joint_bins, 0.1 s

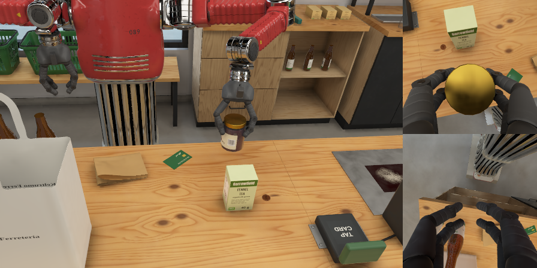R joints 112 49 -92 135 108 -90 -17, 329 -168 190, 0 0 -100, -21 98 0, 24, tips 18 -20 147, 18 20 147, -18 20 146, -18 -20 147. L joints 123 70 -121 114 85 -63 123, 528 356 145, 40 -9 -91, -21 -98 0, 50, tips 19 33 146, 18 -33 146, -18 -37 146, -18 37 147. Torso joints 446. Camera 1302 134 730, -79 13 -60, 12 99 5

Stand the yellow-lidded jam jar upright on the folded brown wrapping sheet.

128 128 128 128 128 128 128 49 128 128 128 128 128 128 128 128 128 128 128 128 127 121 129 133 128 130 134 72 128 128 128 128 128 128 128 128 128 128 128 128 128
